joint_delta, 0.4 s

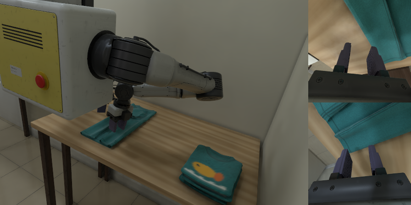R joints 74 28 -114 142 57 -76 45, 219 -72 76, -8 10 -99, 96 -26 -10, 37. L joints 80 25 -112 132 66 -85 69, 299 89 85, 3 14 -99, -68 -73 -12, 36. Torso joints 356. Base. Camera -393 -521 533, 83 39 -40, 47 -87 12

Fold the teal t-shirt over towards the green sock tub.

R488466470518454462503500 L479481476552445525434500 B500500500
